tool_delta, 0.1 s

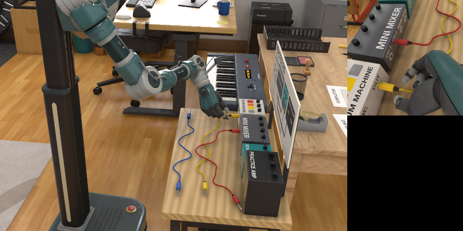R 220 788 1434, 67 74 7, -12 21 -97, 14, tips 15 27 124, 15 67 125, 7 44 72, -10 41 64, -22 39 59. Base. Camera 832, 1 49 87, 100 -2 0

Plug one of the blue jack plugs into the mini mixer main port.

R500501488506499491499t500500500i500500500m500500501r500500501l500500500 B500500500
